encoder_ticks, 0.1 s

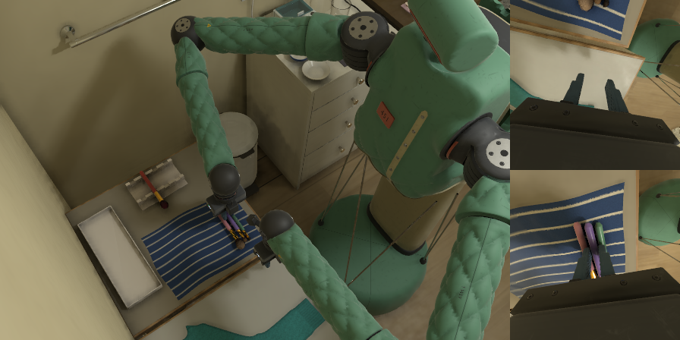R joints 72 52 -93 125 -109 83 -16, 589 -177 828, 0 0 -100, -100 -1 0, 16. L joints 78 37 -93 126 76 -87 0, 565 41 882, -1 0 -100, -100 -1 1, 40. Torso joints 677. Base. Camera 908 455 2224, -29 -44 -85, -84 55 0
2872,2636,992,3472,806,2989,1871,16,2936,2471,985,3478,2910,1060,2044,40,677,0,0,2048

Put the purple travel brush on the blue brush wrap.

2872,2636,992,3472,806,2989,1871,26,2936,2471,985,3478,2910,1060,2044,40,677,0,0,2048
